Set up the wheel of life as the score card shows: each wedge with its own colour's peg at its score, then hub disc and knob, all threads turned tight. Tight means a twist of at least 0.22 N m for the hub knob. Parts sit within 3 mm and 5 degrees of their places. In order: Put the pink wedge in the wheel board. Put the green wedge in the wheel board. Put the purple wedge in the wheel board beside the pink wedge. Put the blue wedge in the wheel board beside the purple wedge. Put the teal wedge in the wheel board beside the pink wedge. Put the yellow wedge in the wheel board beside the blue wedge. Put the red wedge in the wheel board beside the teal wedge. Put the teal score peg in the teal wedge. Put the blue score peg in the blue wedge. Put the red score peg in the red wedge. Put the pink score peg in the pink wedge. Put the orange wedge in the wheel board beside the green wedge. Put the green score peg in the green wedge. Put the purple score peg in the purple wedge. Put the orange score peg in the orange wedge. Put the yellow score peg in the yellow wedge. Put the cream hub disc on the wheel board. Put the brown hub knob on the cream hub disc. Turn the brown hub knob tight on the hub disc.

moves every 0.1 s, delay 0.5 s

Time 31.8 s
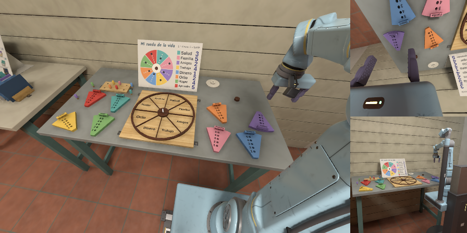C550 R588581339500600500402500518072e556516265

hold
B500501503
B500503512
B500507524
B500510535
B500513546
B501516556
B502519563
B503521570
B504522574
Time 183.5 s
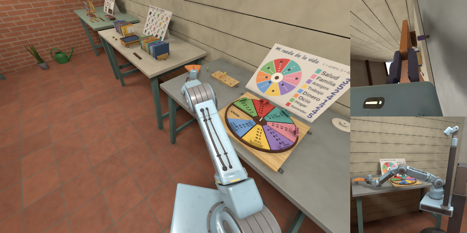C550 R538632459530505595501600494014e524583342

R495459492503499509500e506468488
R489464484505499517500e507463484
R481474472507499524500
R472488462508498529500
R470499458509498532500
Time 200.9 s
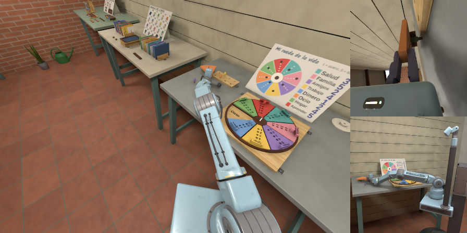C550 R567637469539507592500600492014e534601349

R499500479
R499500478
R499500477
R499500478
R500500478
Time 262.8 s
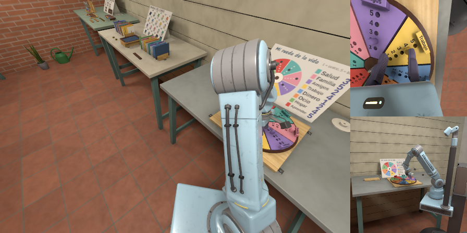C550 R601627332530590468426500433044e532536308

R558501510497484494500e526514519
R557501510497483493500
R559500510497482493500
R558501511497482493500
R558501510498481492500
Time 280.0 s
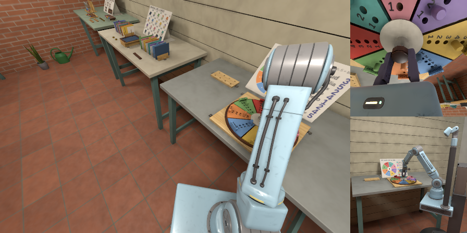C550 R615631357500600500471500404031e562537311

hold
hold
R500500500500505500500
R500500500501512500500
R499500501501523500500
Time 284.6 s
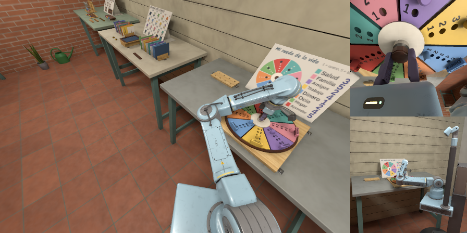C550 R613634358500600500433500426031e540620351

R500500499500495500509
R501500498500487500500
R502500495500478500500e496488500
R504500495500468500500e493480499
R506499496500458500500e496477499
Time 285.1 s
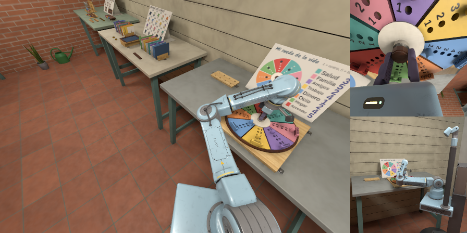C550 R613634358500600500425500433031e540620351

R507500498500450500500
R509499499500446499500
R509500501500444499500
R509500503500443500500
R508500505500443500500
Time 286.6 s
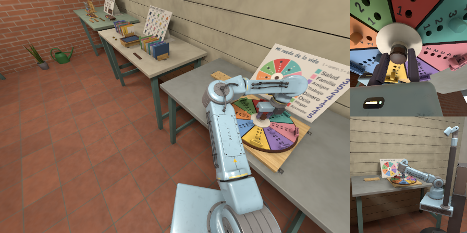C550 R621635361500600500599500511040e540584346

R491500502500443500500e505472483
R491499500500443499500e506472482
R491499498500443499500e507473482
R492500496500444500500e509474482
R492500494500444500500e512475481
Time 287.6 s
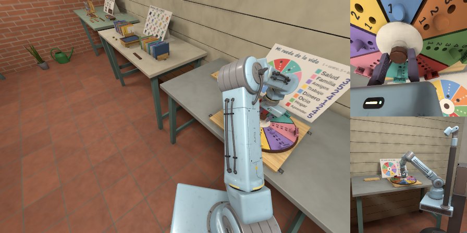C550 R613635364500600500436500577040e546554329

R503500491500443500500e521486483
R505500492500444500500e521489484
R506500493500445500500e521491485
R507500496500451500500e519495488
R506500498500461500500e516497492
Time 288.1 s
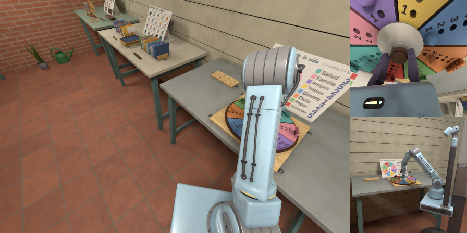C550 R612634360500600500402500479040e555542318

R504500500500473500500e511498495
R503499500500484500500e507499497
R502500500500492500500
hold
R500500500
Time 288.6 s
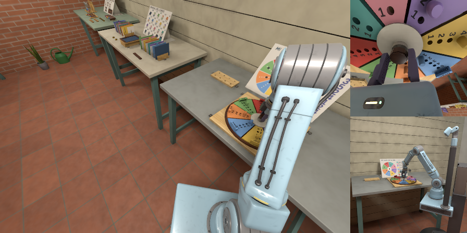C550 R615635356500600500464500407040e566536310

hold
R500500500500501501460
R499500501500505500500
R498500502500511500500
R496500502500523500500
R495500503500535500500e486503508
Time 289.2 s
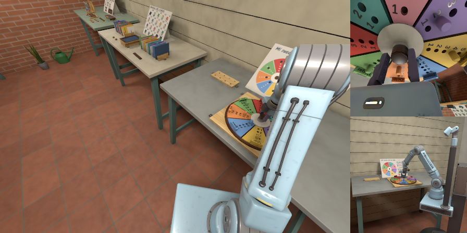C550 R616635356500600500485500401040e569536308

R495500504500546500500e481506512
R495500506500553500500e479508514
R496500507500557500500e478510516
R497500508500558500500e478512517
R499500509500558500500e479515518
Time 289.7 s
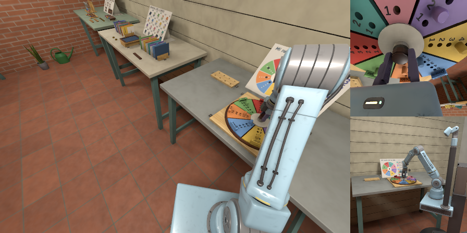C550 R615635357500600500460500408032e567536309

R501500509500558500500e480517519
R503500509500558499500e481519520
R505500508500557499500e483521521
R506500507500558500500e484524521
R507500506500558500500e486526521
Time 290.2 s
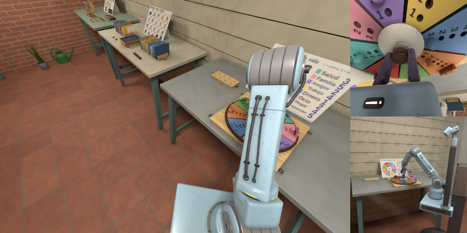C550 R612634360500600500401500485032e557541317

R508500504500557500500e488527520
R509499502500558500500e490527519
R509499501500558499500e491528518
R509499499500559499500e493529517
R508499497500558500500e494529516
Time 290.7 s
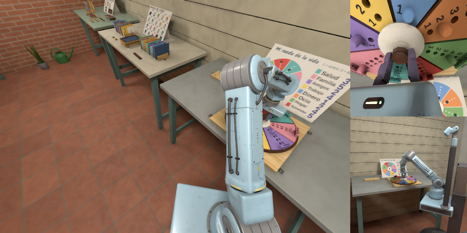C550 R614635364500600500441500581031e547551328

R508499496500558500500e495531516
R506499494500558500500
R505499493500558500500
R503499493500558500500
R501499492500557500500e497532511
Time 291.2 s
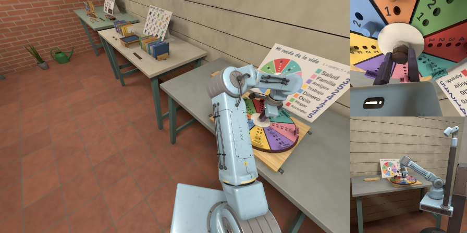C550 R618635364500600500544500590031e541566337

R499499493500557500500e498535511
R498499493499557500500
R496499494500558500500
R495499495500557500500
R493499497500557500500
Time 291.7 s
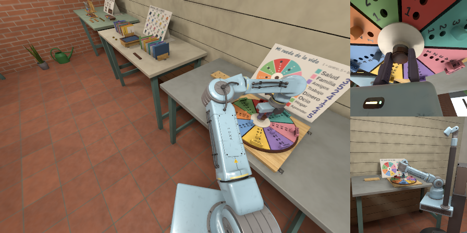C550 R620635361500600500600500503031e539582345

R493499498500557499500
R492499500500557499500e501533504
R492499501500555500500
R493499503500549500500
R495499503500540500500
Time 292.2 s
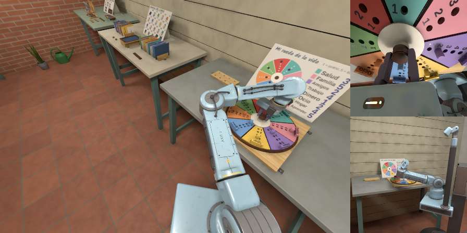C550 R618635357500600500549500413031e538599349

R496499503500528500500
R498499503500517500500
R499499502500508500500
hold
hold
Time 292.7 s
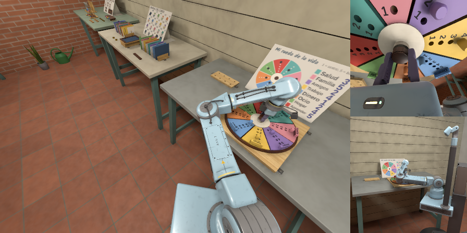C550 R614635357500600499454500411031e538614351

R500500500500500500500
hold
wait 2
R500500500500497500510
R500499500501494500509
R501499499501487500500
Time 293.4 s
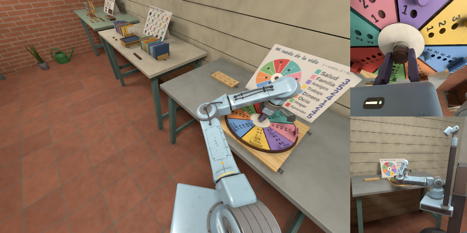C550 R613635357500600499434500425031e539618351

R501499497500479500500
R503499496500468500500
R505499496500457500500
R508499498500450500500
R509500500500445500500
R509500502500444500500
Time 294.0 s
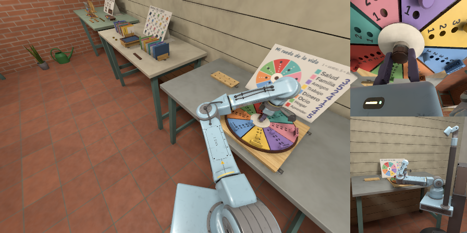C550 R614635357500600500442500418031e539617351

R508500504500443499500
R508500506500443499500e503472495
R506499507500443500500e504471494
R504499508500443500500e504471493
R502499509500443500500e504471492
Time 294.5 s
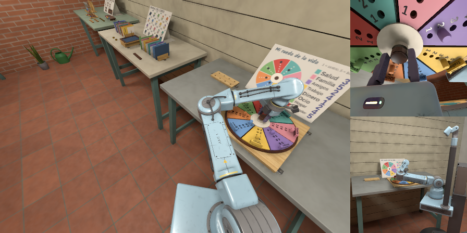C550 R617635356500600500520500402040e538605350

R500500510500444500500e504471491
R499500509500443500500e504470490
R496500508500443500500e503471489
R495500508500443500500e503471487
R493499506500443500500e503471486
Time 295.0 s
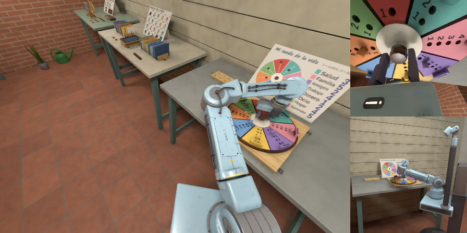C550 R621635359500600500596500472040e539589347

R492499504500444500500e503472486
R491500502500444500500e504472485
R491500501500444500500e506473483
R491500498500443499500e507472482
R492500496500443499500e508473481
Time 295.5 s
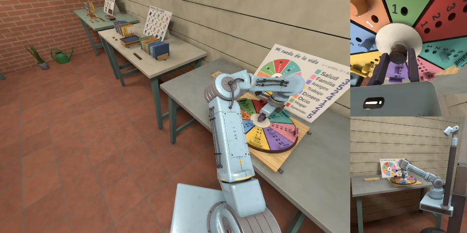C550 R620635364500600500570500571040e541573341

R492499495500443500500e511474481
R493500494500444500500
R495500492500444500500
R497500491500443499500
R499499491500443499500e517482481
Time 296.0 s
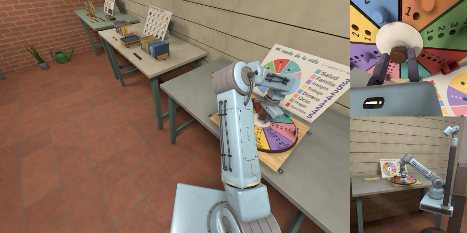C550 R615635365500600500471500596040e544558333

R500499491500444500500e517485483
R502500491500443500500e520487483
R504500491500444500500
R506500493500444500500
R508500495500444500500
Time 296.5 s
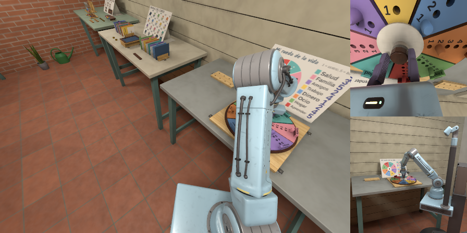C550 R612636361500600500402500519040e552544321

R507500497500452500500
R505500499500462500500e513498494
R504500500500473500500e508500497
R503500501501483500500e506500498
R502500501501492500500
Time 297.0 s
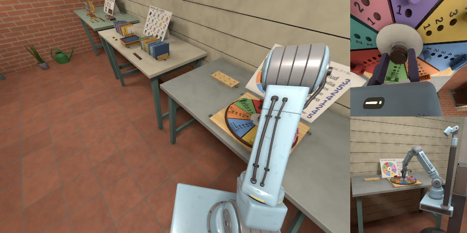C550 R613636357500600500437500422040e564537312

hold
R500500500
hold
R500500500500501500460
R499500500500505500500
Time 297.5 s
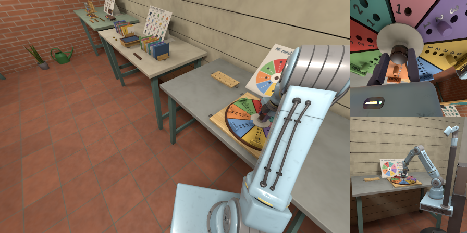C550 R616636356500600500497500400040e570536308

R498500501500511500500
R497500502500522500500
R496500502500533501500
R495500503500544501500
R494500505499552500500e478507514
R495500506499555500500e476510517
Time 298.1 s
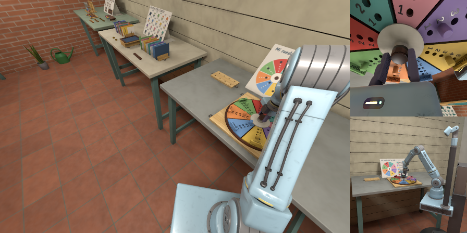C550 R616636356500600501496501400034e570536308

R497500507500555500500e478511517
R498500508500555500500e480513517
R500500509500556500500e480515518
R502500508500555500500e481517519
R504500508500556500500
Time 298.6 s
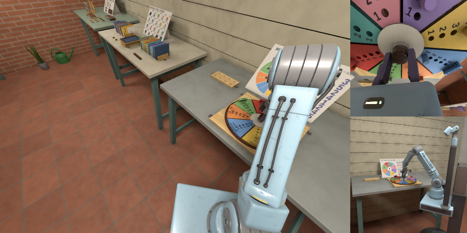C550 R614636357500600500434500425033e564538312

R505500508500556500500
R507500507499555500500e485523520
R508500505499555500500e486526521
R509500504500556499500e487526520
R510500502500555499500e489526518
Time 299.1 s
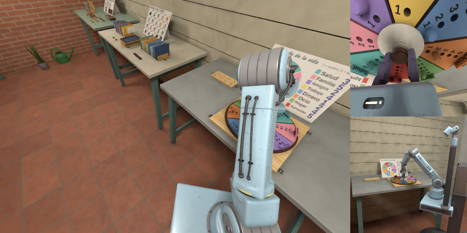C550 R612635361500600500402500518033e552545321

R510500500500554499500e491527517
R510500499500555499500e493529517
R509500497499556500500e494529516
R508500495499556500500e495529515
R507499494500555499500e495529514
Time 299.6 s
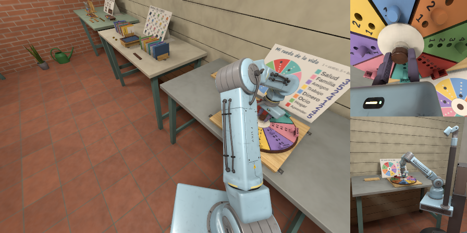C550 R615636364500600500467500594033e545557332

R506499493500556499500e496529513
R504499492500555500500e497530512
R502499492500555500500
R500499492500556500500
R498499492500556500500
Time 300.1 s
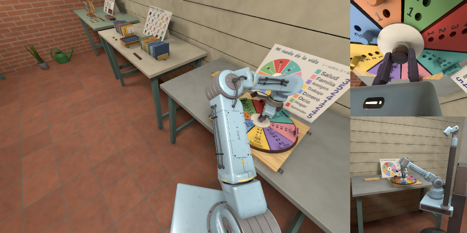C550 R618636364500600500564500577033e541572340

R497499493500555500500
R495499494500554500500e498532507
R494499495500555500500
R493499497500555500500
R492499498500555500500
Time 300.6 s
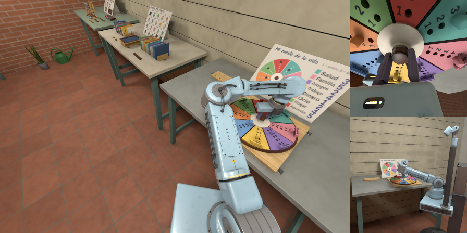C550 R620636360500600500599500484033e539587347

R492499500500555500500
R492500502500554500500
R494500503500547500500
R495500504500537500500
R497500504500526500500
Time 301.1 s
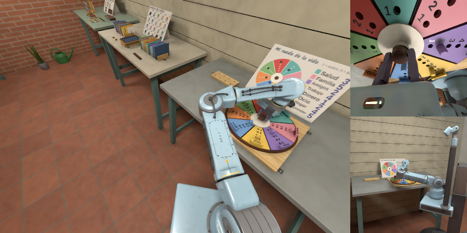C550 R618635357500600500535500406033e538603350

R498500503500516500500
R499500503500507500500
R500500502500502500500
hold
hold
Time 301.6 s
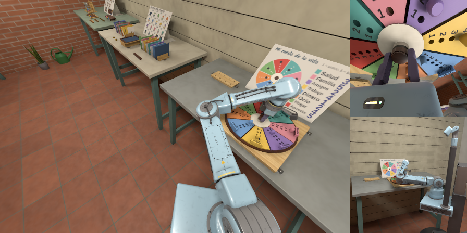C550 R614636357500600500448500415033e538615351

R500500500500500500500
hold
hold
hold
R500500501500497500510
R500500501500494500507
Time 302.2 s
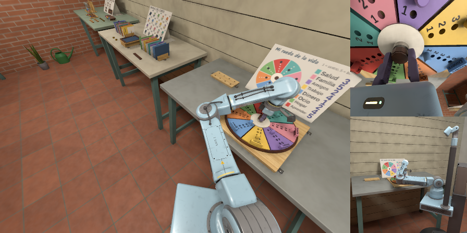C550 R614636357500600500435500424033e539617351

R501500499500487500500
R502500498500479500500
R504500497500469500500
R506500497500459500500
R508499498500452500500
R509499500500447500500
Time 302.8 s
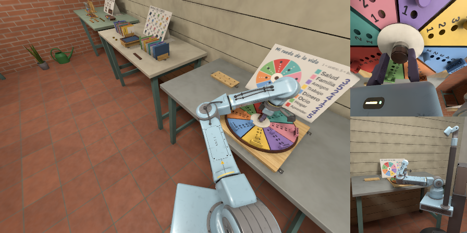C550 R613636357500600499437500422041e538617351

R509500502500445500500
R508500504500445500500
R507500505500444500500e503472495
R506499506501444500500e504472494
R505500508500445500500e504472493
